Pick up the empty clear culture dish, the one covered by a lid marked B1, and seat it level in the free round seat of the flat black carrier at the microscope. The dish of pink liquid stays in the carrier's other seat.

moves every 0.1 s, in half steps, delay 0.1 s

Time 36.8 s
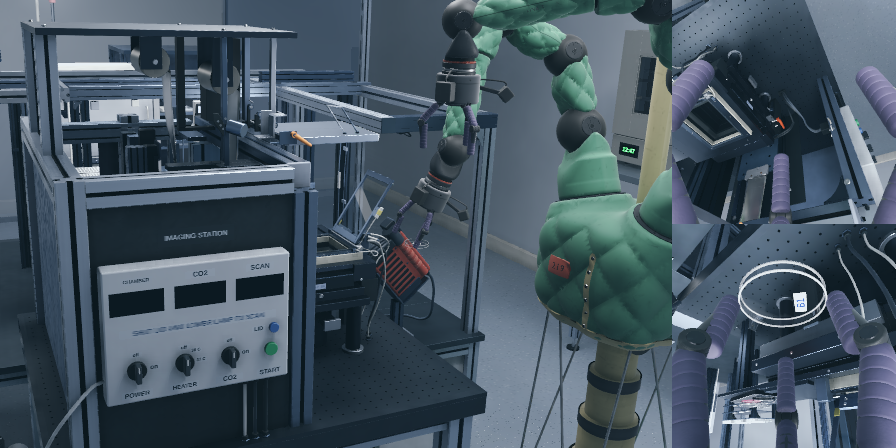C516 R549634710464593507526518405069e600501734 L559564619500600500543500410102e645489613

R420456599502508501500
R413454590502510501500
R406454582502512501500
R398458570502512501500
R391460561502514501500
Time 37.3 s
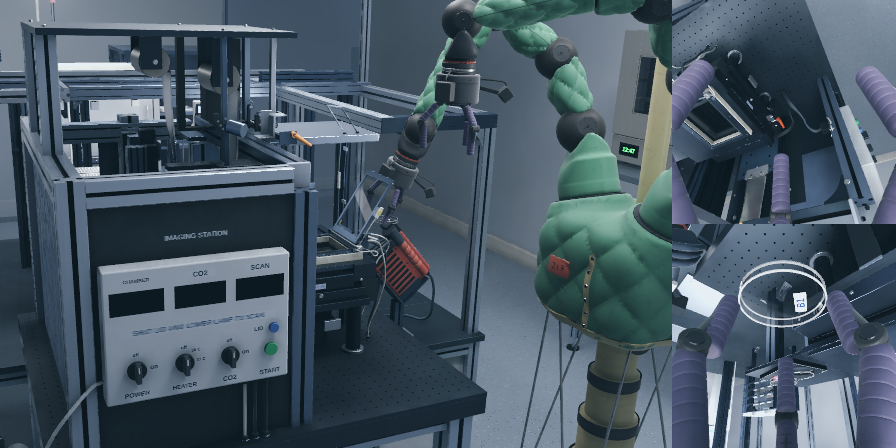C516 R532626729464593510521518404069e600497744 L559564619500600500543500410102e645489613

R383468547500514500500
R377474536500514500500
R372486521500514500500
R372496512501512503500
R378508502501510503500
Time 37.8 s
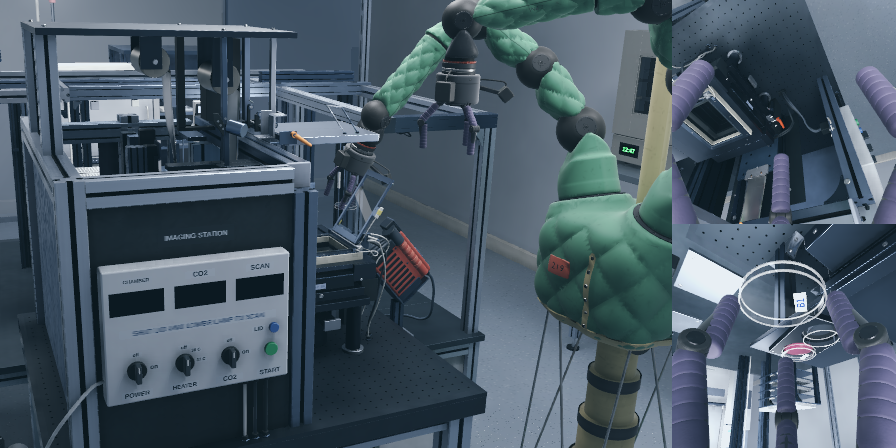C516 R503621740467593514509518402069e589503745 L559564619500600500543500410102e646489613

R388516495501508503500
R405520489501506503500
R421520487501504503500
R444516488
R463510491501502503500
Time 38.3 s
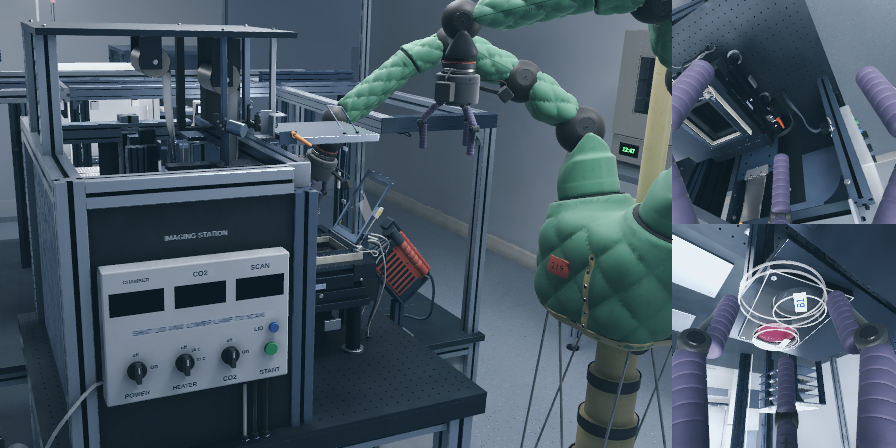C516 R481625739467593516504518402069e575518740 L558564619500600500543500410102e646489613

R481504494
hold
hold
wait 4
R505494498
hold
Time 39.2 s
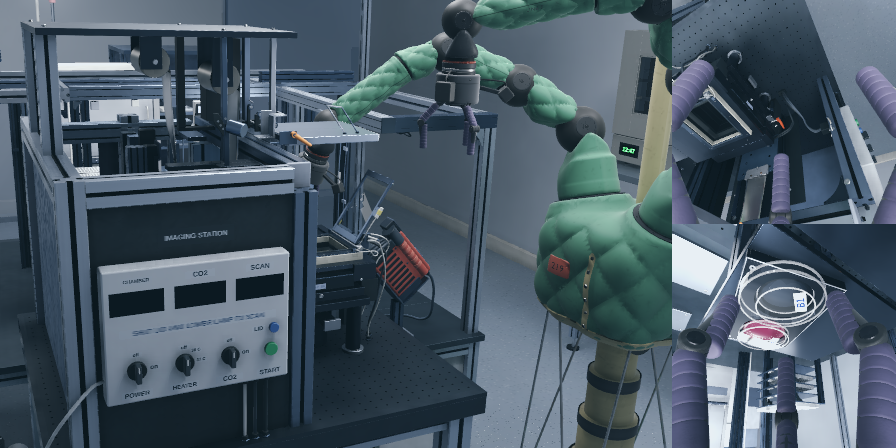C516 R477627738466593517503519402069e571523738 L559564619500600500543500410102e646489613

hold
hold
hold
R495498502
R487500505
R477500510
